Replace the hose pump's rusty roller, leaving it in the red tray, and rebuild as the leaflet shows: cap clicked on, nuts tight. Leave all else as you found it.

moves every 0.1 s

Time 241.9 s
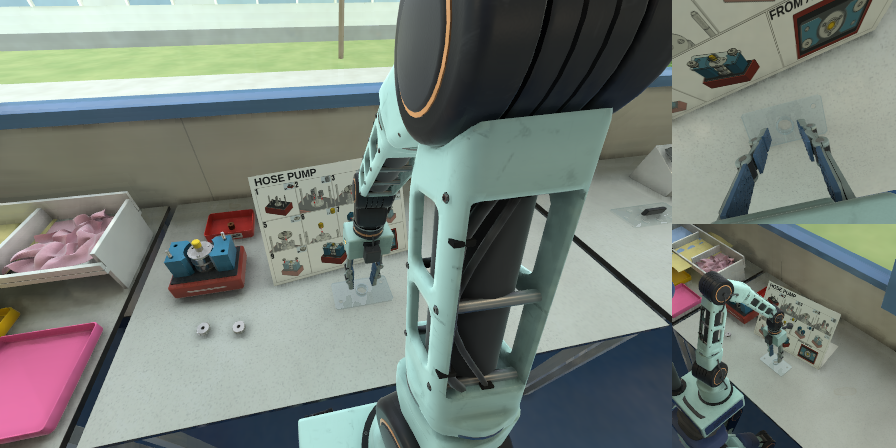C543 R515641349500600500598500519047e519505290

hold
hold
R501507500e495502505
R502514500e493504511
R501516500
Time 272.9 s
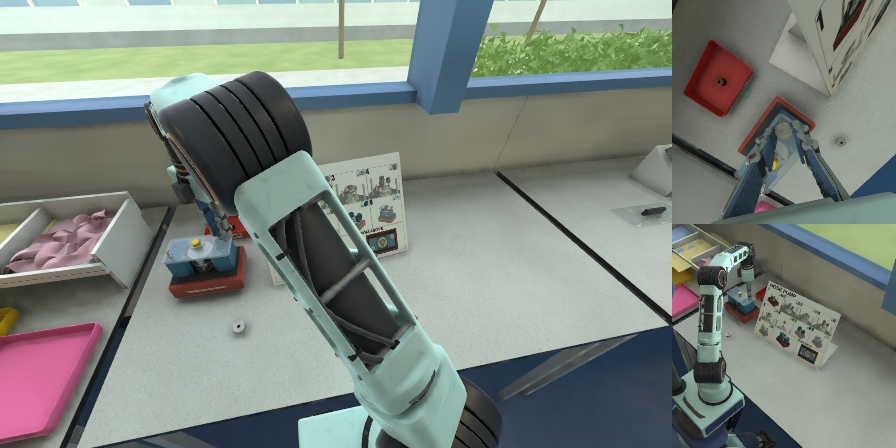C543 R425617368500600499583499444027e478526302

R500499503501558500500
R500499502501558500500
R500499502501557500500
R500499502501554500500
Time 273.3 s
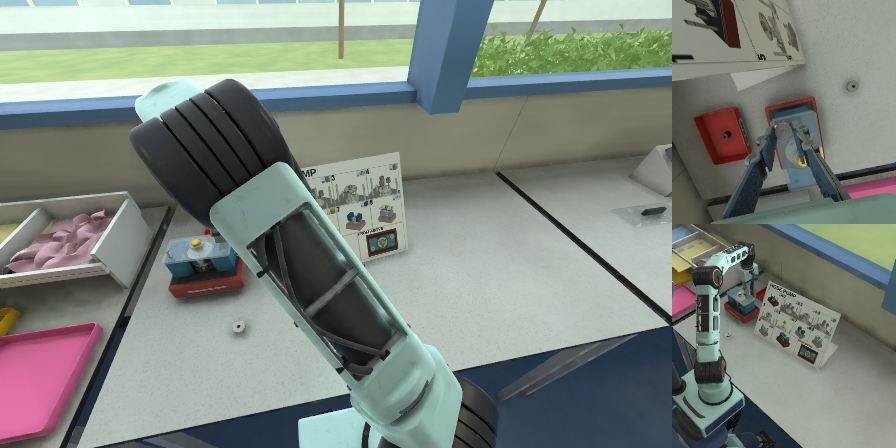C543 R425617369500600499511499401027e475527299

R500499501501543500500
R500499501501529499500
R500499501501514499500
R500499500501504500500
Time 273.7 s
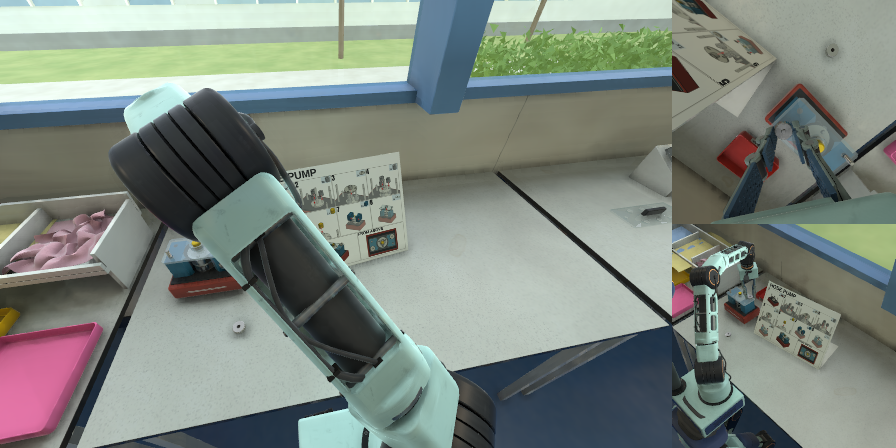C543 R425617369500600499466500406027e472528298

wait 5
R500498500
hold
hold
R499498500500500500515
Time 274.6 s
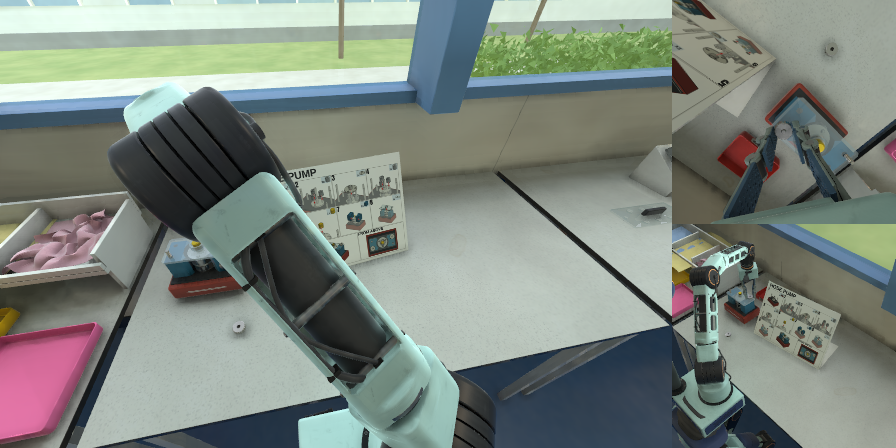C543 R425617369500600500466500406027e473528297

R499498500500500500509
hold
hold
R501501500501495500500
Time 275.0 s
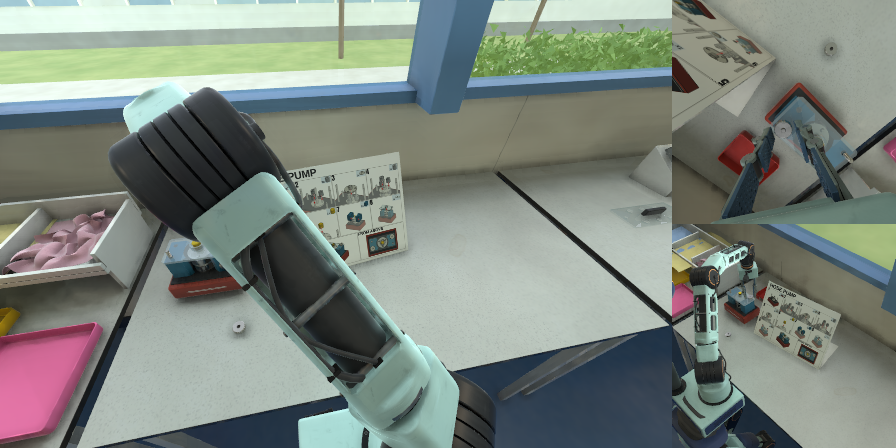C543 R424616369500600500466500406036e473528298

R501501500500486500500
R500500500500472500500e502500502
R500500500500457500500
R500500499500447499500
